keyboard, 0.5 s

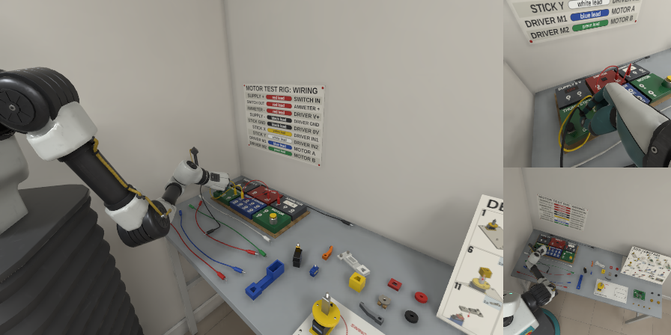R -163 493 942, -2 76 65, 100 0 4, 0, tips 15 36 124, 16 56 126, 6 45 63, -10 43 56, -22 41 51. Base. Camera 580, -3 41 91, 100 7 0

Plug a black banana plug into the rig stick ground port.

> d1 f16 s1 i1 j1 x1 thumb 0 2 -1 index 0 -3 -2
